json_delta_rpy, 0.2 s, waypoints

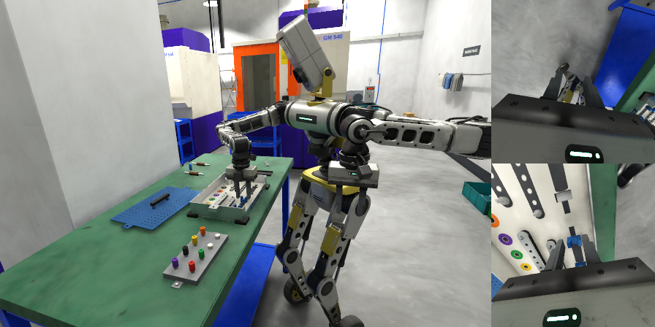R 393 -34 45, -1 0 -100, -67 74 1, 33. L 301 385 147, 0 0 -100, 65 -76 0, 39. Base. Camera 798 775 478, -44 -84 -32, -88 48 -5

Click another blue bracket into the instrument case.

{"right": {"position": {"x": -4.0, "y": -27.7, "z": 33.0}, "rotation": {"roll": 0.0, "pitch": 0.0, "yaw": 1.5}, "grip": 0.37}, "left": {"position": {"x": -0.2, "y": 0.0, "z": 0.1}}}
